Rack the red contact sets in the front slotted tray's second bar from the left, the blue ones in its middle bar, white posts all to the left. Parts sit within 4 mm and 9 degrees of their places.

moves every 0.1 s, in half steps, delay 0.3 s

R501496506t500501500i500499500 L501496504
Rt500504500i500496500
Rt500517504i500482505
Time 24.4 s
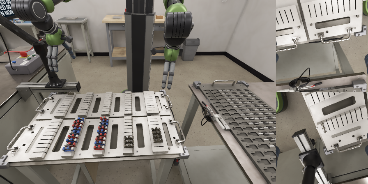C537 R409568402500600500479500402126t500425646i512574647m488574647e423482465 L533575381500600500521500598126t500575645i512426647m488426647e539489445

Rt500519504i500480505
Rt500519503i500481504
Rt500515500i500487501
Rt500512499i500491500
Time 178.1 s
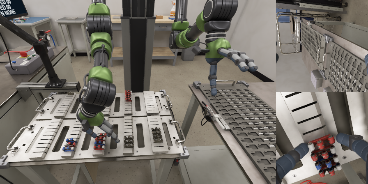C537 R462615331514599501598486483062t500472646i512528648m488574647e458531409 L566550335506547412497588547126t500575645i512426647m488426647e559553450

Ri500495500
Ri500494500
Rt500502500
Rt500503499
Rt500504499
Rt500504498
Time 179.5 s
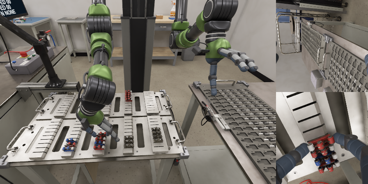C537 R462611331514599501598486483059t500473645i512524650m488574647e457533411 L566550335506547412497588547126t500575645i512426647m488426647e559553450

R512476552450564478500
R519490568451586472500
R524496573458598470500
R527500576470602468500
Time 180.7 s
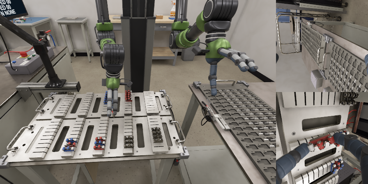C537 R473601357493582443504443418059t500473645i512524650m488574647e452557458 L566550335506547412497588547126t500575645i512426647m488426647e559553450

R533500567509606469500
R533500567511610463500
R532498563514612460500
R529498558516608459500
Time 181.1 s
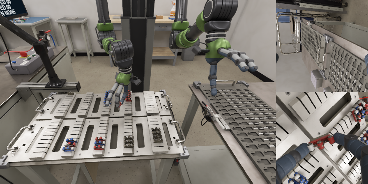C537 R479601369474585455449448432059t500473645i512524650m488574647e452558462 L566550335506547412497588547126t500575645i512426647m488426647e559553450

R525502551518600459500
R519508541517584463500
R515518534516568469500
R511526525512550476500
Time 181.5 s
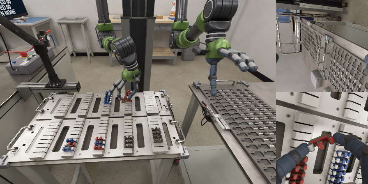C537 R485602380473594481408469477059t500473645i512524650m488574647e450558466 L566550335506547412497588547126t500575645i512426647m488426647e559553450

R506532518508534483500
R502528509504518491500
R501518504
R500510502
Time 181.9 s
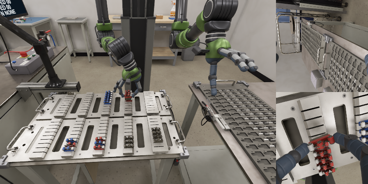C537 R488604386485599497402485511059t500473645i512524650m488574647e448559470 L566550335506547412497588547126t500575645i512426647m488426647e559553450

hold
R500500502
hold
hold
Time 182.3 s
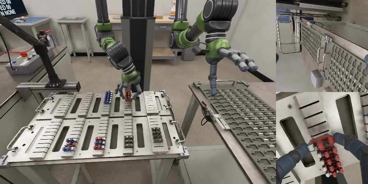C537 R488609387489599500402489519059t500473645i512524650m488574647e448559471 L566550335506547412497588547126t500575645i512426647m488426647e559553450

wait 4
R500510502
R498518501498500500500
R498518501
hold
hold
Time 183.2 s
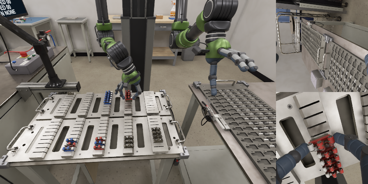C537 R488609387489599499402489519059t500473645i512524650m488574647e448559472 L566550335506547412497588547126t500575645i512426647m488426647e559553450

hold
hold
hold
hold
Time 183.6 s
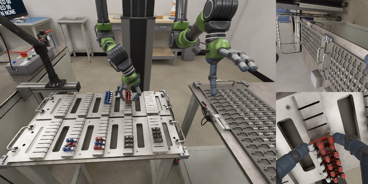C537 R488611387489599499402489519059t500473645i512524650m488574647e448559472 L566550335506547412497588547126t500575645i512426647m488426647e559553450

R500502502
R500506502
R500508502
R500504502
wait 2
R500504502500500502500
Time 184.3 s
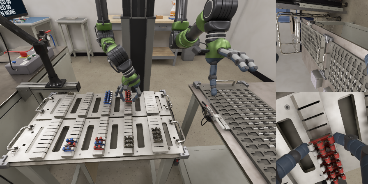C537 R488612387489599499402489519059t500473645i512524650m488574647e448559472 L566550335506547412497588547126t500575645i512426647m488426647e559553450

R500510502499500504500
R501512502499500506500
R502512500499500506500
R501510502
R500506502
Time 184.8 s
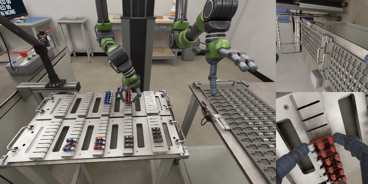C537 R488614387487599499403487519059t500473645i512524650m488574647e448559472 L566550335506547412497588547126t500575645i512426647m488426647e559553450

hold
R500500502
hold
R500500502
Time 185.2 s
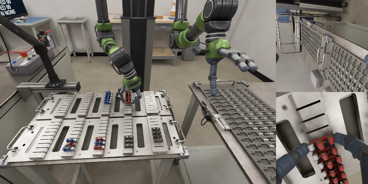C537 R488615387485599498403486519059t500473645i512524650m488574647e448559472 L566550335506547412497588547126t500575645i512426647m488426647e559553450

hold
Rt500492500i500506500
hold
Rt500492500i500506500
Ri500503499
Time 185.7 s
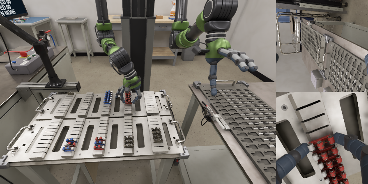C537 R488615387485599498403486519059t500473645i512524650m488574647e448559472 L566550335506547412497588547126t500575645i512426647m488426647e559553450

Rt500499500i500503499
Rt500501500i500503499
Ri500502499
Ri500501499
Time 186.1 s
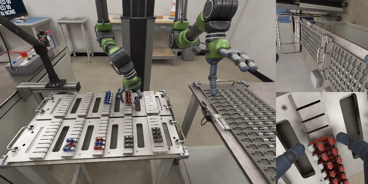C537 R488615387485599498403486519070t500465645i512530650m488574647e448559472 L566550335506547412497588547126t500575645i512426647m488426647e559553450

Ri500500499
hold
Ri500499499
hold
Ri500499499
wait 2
R500492502
R500484502
R500470502
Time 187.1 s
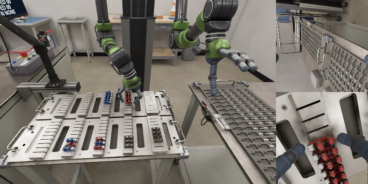C537 R488615387485599498403486519070t500466645i512531647m488574647e448559472 L566550335506547412497588547126t500575645i512426647m488426647e559553450

R498460500
R496456491
R489460479
R480472456
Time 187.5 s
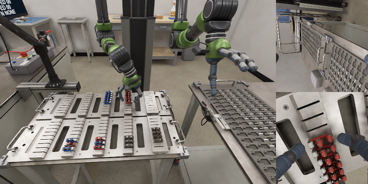C537 R488611387485599498403486519070t500466645i512531647m488574647e448559472 L566550335506547412497588547126t500575645i512426647m488426647e559553450

R470484433
R461492411502500500500
R454496397
R450498390
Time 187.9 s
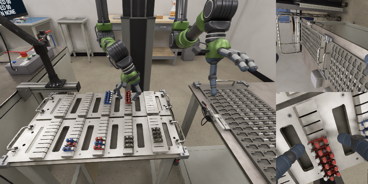C537 R485606380485599498403486519070t500466645i512531647m488574647e449558466 L566550335506547412497588547126t500575645i512426647m488426647e559553450

R449498387500498500500
R449498387
R449496387
R450498390
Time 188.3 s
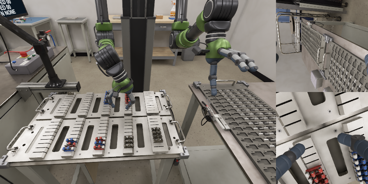C537 R477606362485599500403486518070t500466645i512531647m488574647e451555450 L566550335506547412497588547126t500575645i512426647m488426647e559553450

R452498392
R458498406
R465500422
R476510447498498500500
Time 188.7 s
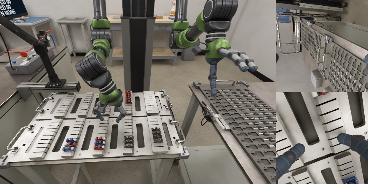C537 R468606342486599500403486518070t500466645i512531647m488574647e451548432 L566550335506547412497588547126t500575645i512426647m488426647e559553450

R484522465
R492534484
R496540493
R498536500
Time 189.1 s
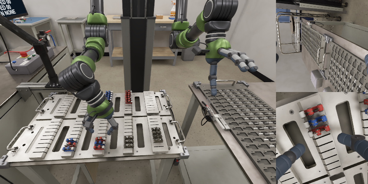C537 R463608331486599499402486517070t500466645i512531647m488574647e449541420 L566550335506547412497588547126t500575645i512426647m488426647e559553450

R500526502
hold
hold
hold
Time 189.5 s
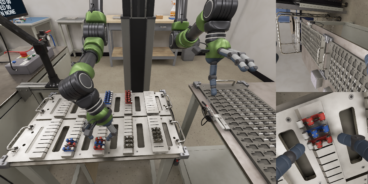C537 R462614329486599499402486517070t500466645i512531647m488574647e449540418 L566550335506547412497588547126t500575645i512426647m488426647e559553450

hold
Rt500507500i500497501
hold
Ri500497501
Ri500497501
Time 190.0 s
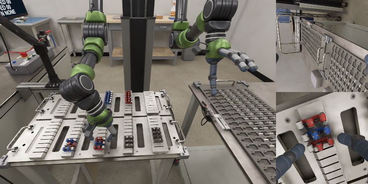C537 R462615329486599499402486517068t500467645i512531647m488574647e449540418 L566550335506547412497588547126t500575645i512426647m488426647e559553450

Ri500497501
Ri500496501
Ri500496500
Ri500495500
Rt500502501i500495500
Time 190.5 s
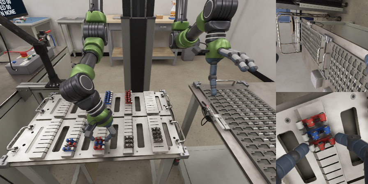C537 R462615329486599499402486517061t500472645i512526649m488574647e449540418 L566550335506547412497588547126t500575645i512426647m488426647e559553450

hold
Rt500504501
Rt500504500
Rt500504499
hold
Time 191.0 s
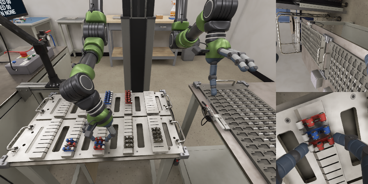C537 R462615329486599499402486517060t500472647i512525650m488574647e449540418 L566550335506547412497588547126t500575645i512426647m488426647e559553450

R500492502
R500482502
R500464502
R501448504
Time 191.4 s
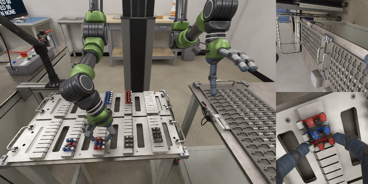C537 R462615329486599499402486517059t500473646i512525650m488574647e449540418 L566550335506547412497588547126t500575645i512426647m488426647e559553450

R505444514
R510450527
R521464548
R533478569
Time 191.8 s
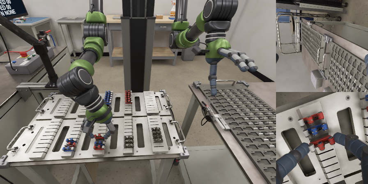C537 R463608330486599499402486517059t500473646i512525650m488574647e449541420 L566550335506547412497588547126t500575645i512426647m488426647e559553450

R546492593
R550498608502502500500
R555500616
R554498618
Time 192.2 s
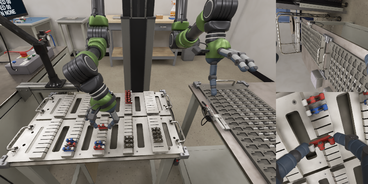C537 R468603340486599498402486517059t500473646i512525650m488574647e451548430 L566550335506547412497588547126t500575645i512426647m488426647e559553450

R555498616
R551500613500500498500
R547500604
R542502592
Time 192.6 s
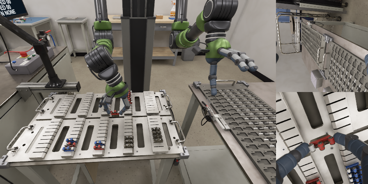C537 R477603360485599499403486518059t500473646i512525650m488574647e452555448 L566550335506547412497588547126t500575645i512426647m488426647e559553450

R535508576
R528514562
R519522543
R512524529
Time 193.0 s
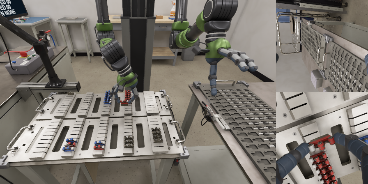C537 R485603376486599499403486518059t500473646i512525650m488574647e451558462 L566550335506547412497588547126t500575645i512426647m488426647e559553450

R505520515500502498500
R503514507
R501508502
R500504502500500500500
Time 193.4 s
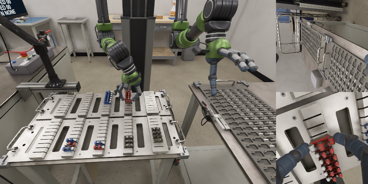C537 R488607382486599499403487518059t500473646i512525650m488574647e450558467 L566550335506547412497588547126t500575645i512426647m488426647e559553450

R500500502
hold
hold
hold
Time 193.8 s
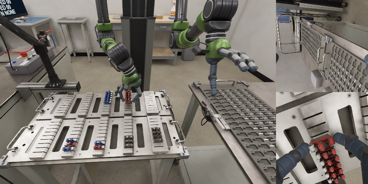C537 R488608382486599500403487518059t500473646i512525650m488574647e449558467 L566550335506547412497588547126t500575645i512426647m488426647e559553450

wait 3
R500508500
R498516500498500500500
R498516500
R498508501
hold
hold
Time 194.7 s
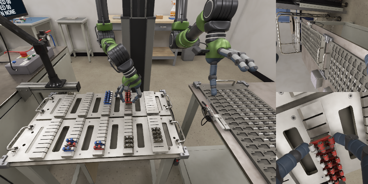C537 R488611382487599499403487518059t500473646i512525650m488574647e449558467 L566550335506547412497588547126t500575645i512426647m488426647e559553450

hold
hold
hold
R500502502
R500506502
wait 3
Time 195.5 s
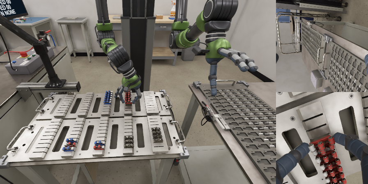C537 R488611382487599499403487519059t500473646i512525650m488574647e449558467 L566550335506547412497588547126t500575645i512426647m488426647e559553450

hold
R500504502
R502510500
R502514500500502502500
R502512500
R500510502
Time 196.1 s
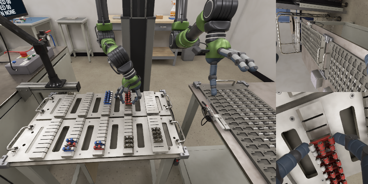C537 R488612382487599499403487519059t500473646i512525650m488574647e449559467 L566550335506547412497588547126t500575645i512426647m488426647e559553450

R500506502
hold
R500500502
hold
